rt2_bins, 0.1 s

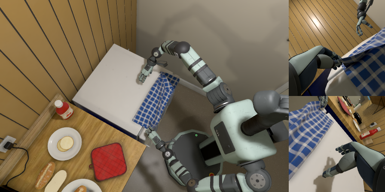R 338 -568 76, 2 0 -100, 83 56 2, 77, tips 12 -6 104, 18 82 107, 3 86 105, -11 86 102. L 418 -223 28, 18 -76 -62, -39 52 -76, 0, tips 12 -40 104, 21 -44 106, 4 -37 104, -11 -38 102. Camera 609 90 1417, -15 -36 -92, -96 28 5

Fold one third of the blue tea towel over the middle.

0 127 135 125 127 127 128 9 128 128 128 128 128 128 128 128 128 128 128 128 128 128 128 128 128 128 253 128 128 128 128 128 128 128 128 128 128 128 128
